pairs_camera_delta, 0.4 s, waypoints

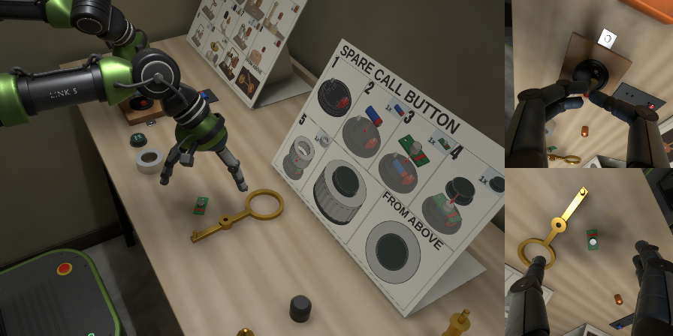R -92 22 869, -3 73 69, -99 -13 9, 126, tips 0 -75 146, 12 74 147, -12 74 147. L -271 -182 1112, 4 78 63, 67 -48 56, 3, tips 0 8 130, 12 -10 131, -12 -14 129. Base. Camera 683, 0 -73 -68

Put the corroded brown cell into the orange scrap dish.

R: position x=+0 y=+0 z=+0 thumb thumb_x=+0 thumb_y=+0 thumb_z=+0 index index_x=+0 index_y=+0 index_z=+0 middle middle_x=+0 middle_y=+0 middle_z=+0 | L: position x=-37 y=-58 z=+62 rotation rx=+1.1 ry=-20.4 rz=-16.0 grip=-3 thumb thumb_x=+0 thumb_y=-4 thumb_z=-2 index index_x=+0 index_y=+7 index_z=-4 middle middle_x=+0 middle_y=+0 middle_z=+0 | base forward=+0 left=+0 turn_left=+0.0
